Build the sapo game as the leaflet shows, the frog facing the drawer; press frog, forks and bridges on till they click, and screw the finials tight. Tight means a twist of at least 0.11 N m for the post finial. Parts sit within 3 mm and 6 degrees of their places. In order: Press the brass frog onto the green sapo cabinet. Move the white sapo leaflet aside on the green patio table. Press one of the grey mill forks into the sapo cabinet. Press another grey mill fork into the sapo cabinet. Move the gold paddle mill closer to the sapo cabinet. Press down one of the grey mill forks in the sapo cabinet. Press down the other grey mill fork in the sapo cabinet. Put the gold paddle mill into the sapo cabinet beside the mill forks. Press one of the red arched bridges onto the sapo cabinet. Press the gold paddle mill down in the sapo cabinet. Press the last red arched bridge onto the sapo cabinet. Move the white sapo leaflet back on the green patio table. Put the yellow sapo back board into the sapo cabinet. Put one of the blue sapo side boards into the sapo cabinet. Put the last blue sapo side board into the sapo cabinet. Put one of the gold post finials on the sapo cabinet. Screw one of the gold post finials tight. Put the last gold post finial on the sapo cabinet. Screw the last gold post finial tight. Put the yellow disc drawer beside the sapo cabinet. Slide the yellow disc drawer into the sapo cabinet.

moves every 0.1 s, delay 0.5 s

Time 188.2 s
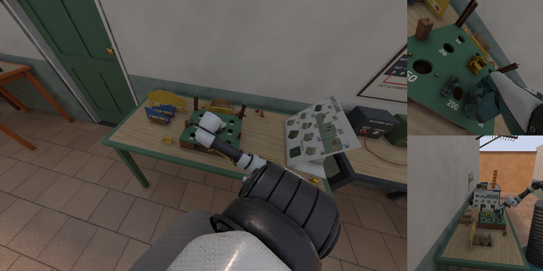C548 R522636373519598495526500596031t515515625i515578626m506543574r490540565l478540558e566610302 E454546

R451494507501500504500
R447497507501500503500
R446497507501500503500
R445497506502500504500
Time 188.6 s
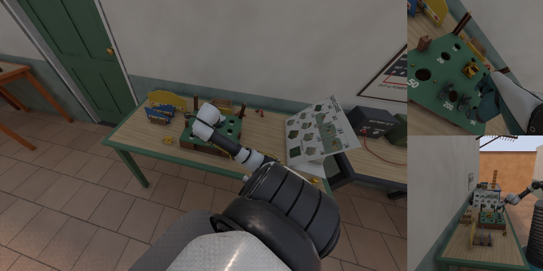C548 R516624374518598495526500596031t515515625i515578626m506543574r490540566l479539560e557611307 E454546

R447498505502500504500
R447499506502499505500
R447499507502499505500
R446500507502500505500
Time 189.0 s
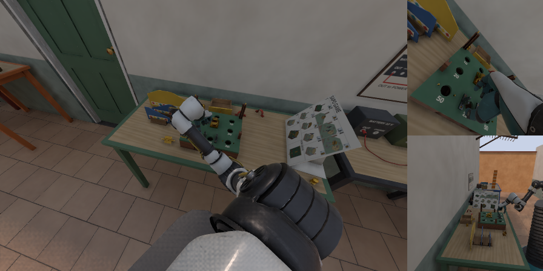C548 R496622377513599496526500596031t515515625i515578626m506543574r490540566l479539560e524619304 E454546

R448503506501500504500
R452512504501500504500
R461523503501500504500
R476536502
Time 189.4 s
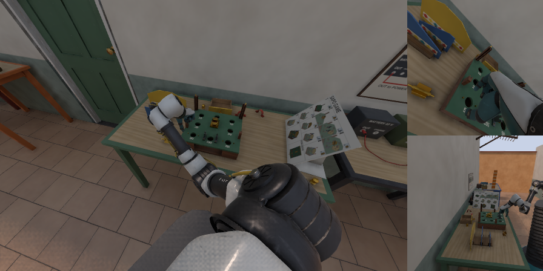C548 R474622380506600498526500597031t515515625i515578626m506543574r490540566l479539560e502616301 E454546

R490542501
R498539499501500501500
R500529498
R500514498
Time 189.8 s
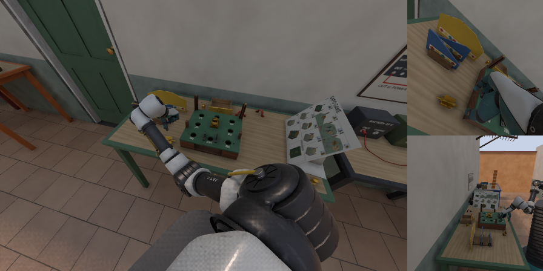C548 R456626383502600499526500597031t515515625i515578626m506543574r490540566l479539560e491611300 E454546

hold
hold
hold
hold
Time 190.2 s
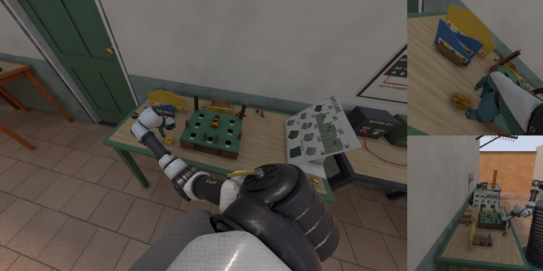C548 R451643383500600500526500597031t515515625i515578626m506543574r490540566l479539560e491613296 E454546

hold
R501498499
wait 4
Rt500495501i501506501m500500508
Rt500486501i504514501m499508528
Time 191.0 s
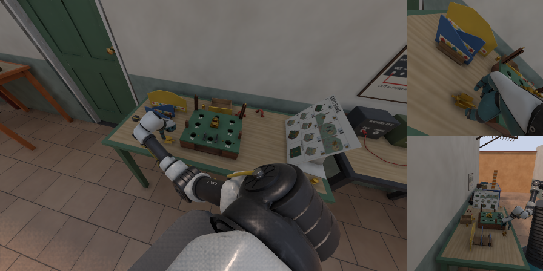C548 R451644383500600500526500597031t515515625i515578626m506543574r490540566l479539560e491613296 E454546

Rt500478499i505523499m499535546
Rt500479497i506521497m500557540
Ri505513498m501547522
Rm501528503
Rt500497500m501513500
hold
Rm500504500
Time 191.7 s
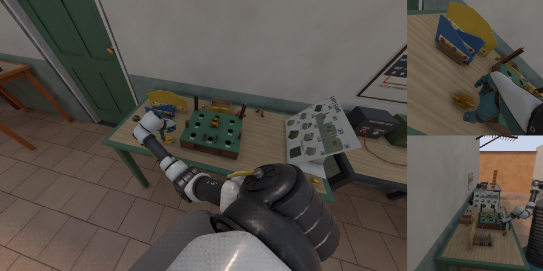C548 R451644383500600500526500597067t515498625i519598626m505562615r490540566l479539560e491613296 E454546

hold
hold
hold
hold
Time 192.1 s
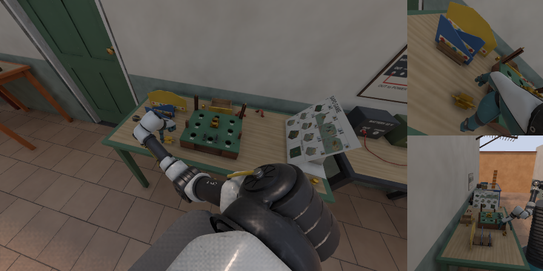C548 R451644383500600500526500597096t515488623i524606624m506604626r490540566l479539560e491613296 E454546

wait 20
R499499499500496500500t500504501i500497501m500498500
R498502498500492500500t500517502i500484502m500488500
R499512499500492500500t500516501i500485501
R500521499501495500500t500512500i500489500m500488500
R501526499t500509500i500491500m500488500
R500524498t500507500i500491500m500488500
R500514499t500507500i500496500m500495500
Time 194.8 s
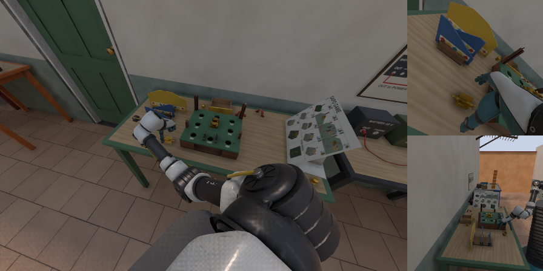C548 R451645383500600500522500597096t515490624i524604625m506605625r490540566l479539560e492614296 E454546

Ri500497500m500495500
R500498499500500500500t500503500i500499500m500498500r500500499l500500499
Rt500501500i500498500m500497500r500499500l500500499
Rt500503500i500498500r500500499
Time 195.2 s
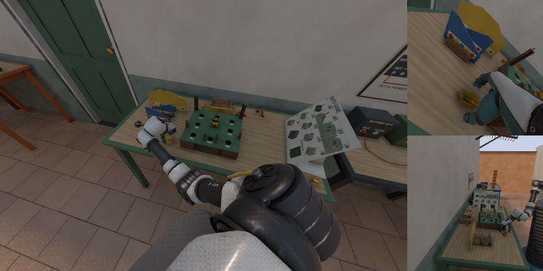C548 R451654383500600500516500599065t515508625i524586626m506588625r490540566l479539560e494616294 E454546

Rt500504500i500496500m500495500r500500501l500500501
Rt500504500i500495500m500495500
Rt500504500i500495500m500495500
Rt500504500i500494500m500495500
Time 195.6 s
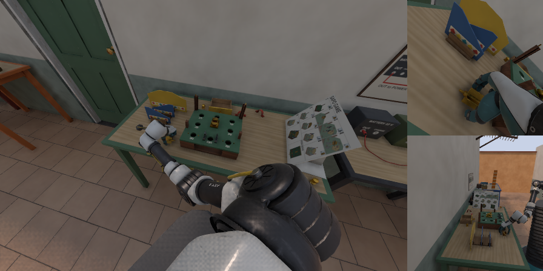C548 R451657383500600500516500599053t515513624i523582626m506581626r490540566l479539559e494616294 E454546

Rt500504500i500494500m500495500
Rt500504500i500494500m500495500
Rt500504500i500494500m500495500
Rt500504500i500493500m500495500r500500499
Rt500505500i500493500m500495500
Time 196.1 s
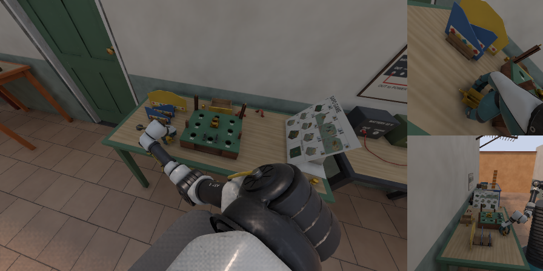C548 R451657383500600500516500599043t515518624i523576626m506576626r490540567l479539560e494616294 E454546

Rt500505500i500493500m500494500
Rt500505500i500493500m500495500
Rt500505500i500493500m500494500
Rt500505500i500493500m500494500
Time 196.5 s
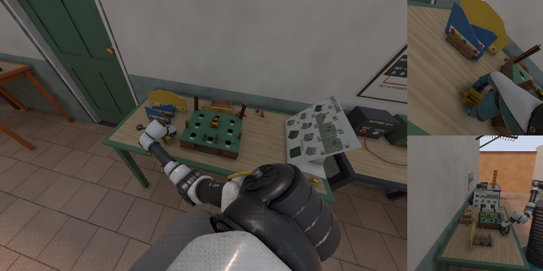C548 R451657383500600500516500599031t515523625i523568626m506569626r490540567l479539560e494616294 E454546

Rt500500499i500498499m500494500
Rt500500499m500494499
Rt500504499i499497498m500499499
Rt501511498i499493498m500498498l500500499
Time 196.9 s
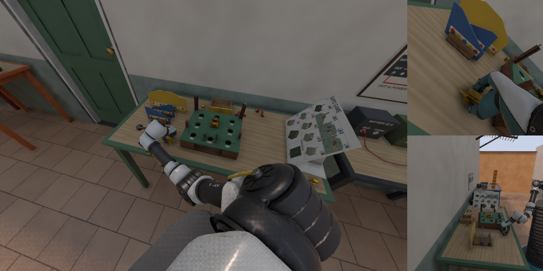C548 R451657383500600500516500599019t515528625i524560626m506563626r490540566l479539560e494616294 E454546

Rt501517496i499490498m500495497r500500497l501500497
R500490499t502520494i498488497m500492496
R501476499t502518495r500500497l501501497
R501461499r500500497l501500497
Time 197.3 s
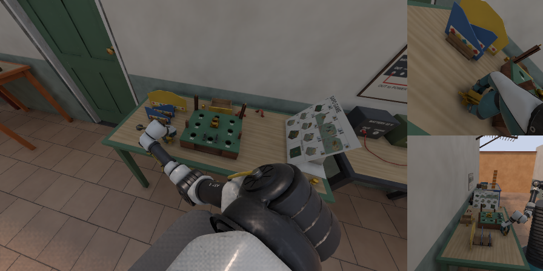C548 R451657383500600500516500599016t515527624i524558626m506557626r490540566l479539560e494616294 E454546

R500450499t503517495l501500498
R500445499m499493497r500500497l500500498
R501442499
R510445498r500501497l500500498
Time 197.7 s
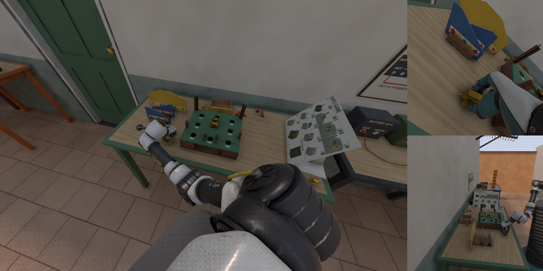C548 R451655383500600500516500599011t514531624i525557626m507556625r490540563l479539557e494616294 E454546

R523451496500501500500
R538466493500502500500r500501498l500501498
R549482492500503500500
R556493491500503499500
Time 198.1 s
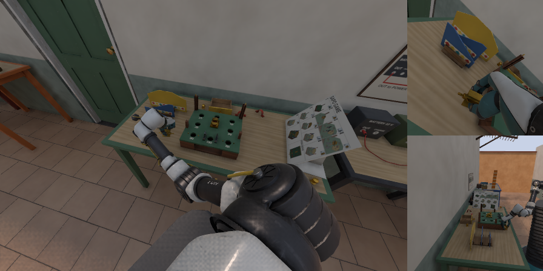C548 R451635383500600500516500599011t514530624i525557626m506556625r490540560l479539555e491612298 E454546

R557496492499503499500t504517495r499501499l500501499
R556497492
R555498492500503500500
R554499492500503500500i497488495r500502499l500501499
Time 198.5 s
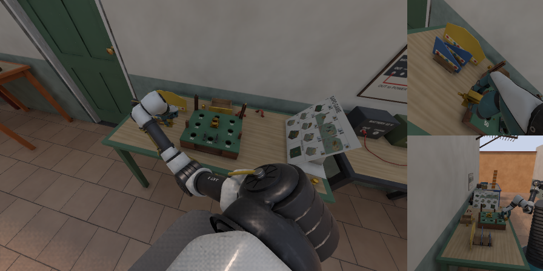C548 R462619382500600501518499598011t514530624i525557626m506556625r490541557l479540552e498614301 E454546

R551500492500503500500
R545500493
R535502494500501500500
R526505495500501500500
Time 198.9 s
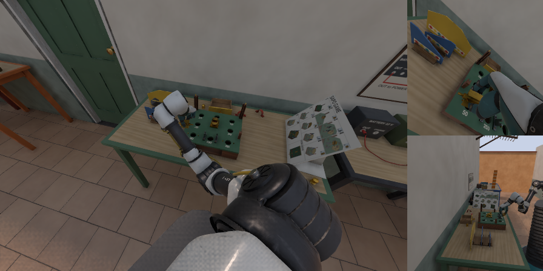C548 R485618379500600500521500598011t515530624i525557626m506556625r490542556l478541551e522618305 E454546

R522507496500502500500
R518510496
R510518497
R502521498499500500500
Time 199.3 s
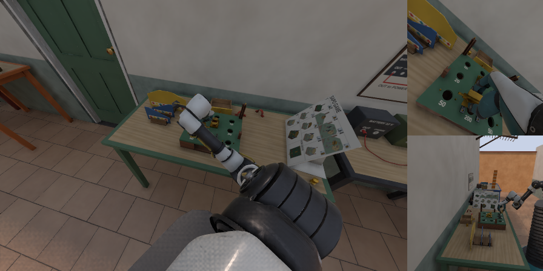C548 R505619376500600501525499597010t515530624i524556625m506556625r490543556l478542551e556610308 E454546

R498514499
hold
hold
hold
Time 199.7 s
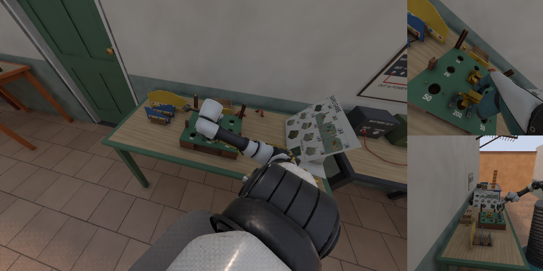C548 R514623375500600501527499596010t515530624i524556625m506556625r490543556l478542551e575596310 E454546

hold
hold
R498499499
Rt503518495i498490497
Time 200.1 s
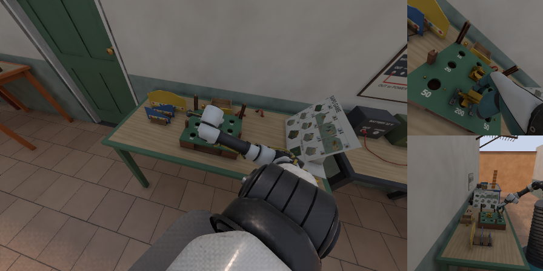C548 R514628374500600500527500596010t515530624i524556625m506556625r490543556l478542551e573601307 E454546

hold
R498498500
hold
hold
R499499501503502499500
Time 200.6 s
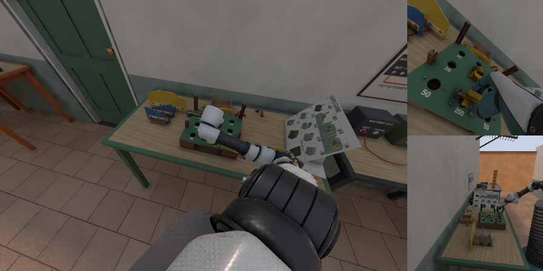C548 R514628374500600500527500596011t515530624i524556626m506556625r490543556l478542551e572601307 E454546

R499501502506505498500
R498502501508507498500
R498501500507506498500
R499500500505504498500
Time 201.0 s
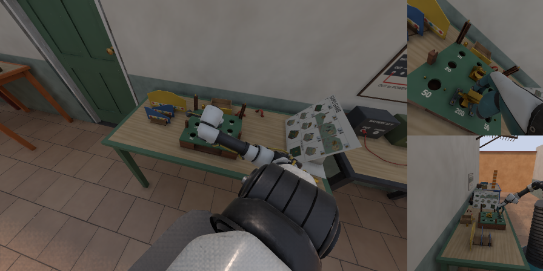C548 R514628375500600500527500596011t515531624i525557626m506556625r490543556l478542551e572602307 E454546

hold
hold
R499498499
hold
